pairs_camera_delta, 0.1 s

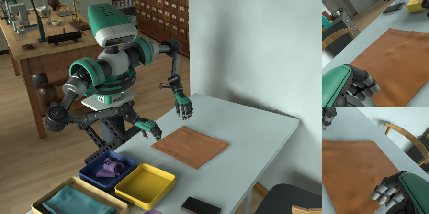R -44 156 1835, 22 82 53, 96 -10 -25, 46, tips 15 16 125, 21 77 125, 4 77 125, -13 77 121, -27 79 110. L 118 54 2007, 3 95 30, -44 -26 86, 45, tips 15 -17 124, 21 -77 125, 4 -77 125, -12 -77 122, -28 -80 109. Base. Camera 1075, -6 -88 -47

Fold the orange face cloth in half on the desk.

R: position x=-2 y=-8 z=-13 rotation rx=+2.1 ry=-0.4 rz=+1.6 grip=+1 thumb thumb_x=+0 thumb_y=+0 thumb_z=+0 index index_x=+0 index_y=+0 index_z=+0 middle middle_x=+0 middle_y=+0 middle_z=+0 ring ring_x=+0 ring_y=+0 ring_z=+0 little little_x=+0 little_y=+0 little_z=+0 | L: position x=+6 y=-13 z=-4 rotation rx=+1.1 ry=-1.6 rz=+1.7 grip=+1 thumb thumb_x=+0 thumb_y=+0 thumb_z=+0 index index_x=+0 index_y=+0 index_z=+0 middle middle_x=+0 middle_y=+0 middle_z=+0 ring ring_x=+0 ring_y=-1 ring_z=+0 little little_x=+0 little_y=+0 little_z=+0 | base forward=+0 left=+0 turn_left=+0.0
